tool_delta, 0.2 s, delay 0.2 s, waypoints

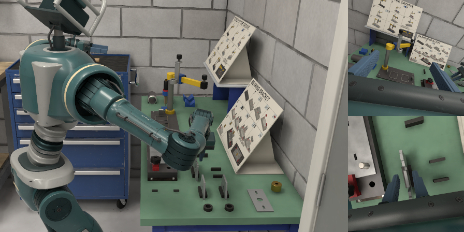R 108 679 1326, -3 91 41, 100 1 7, 28. L -302 393 1818, 99 12 11, 12 -8 -99, 110. Base. Camera 750, 1 36 93, 100 -4 0

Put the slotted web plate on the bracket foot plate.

R493500515500500500500 L500500500 B500501500
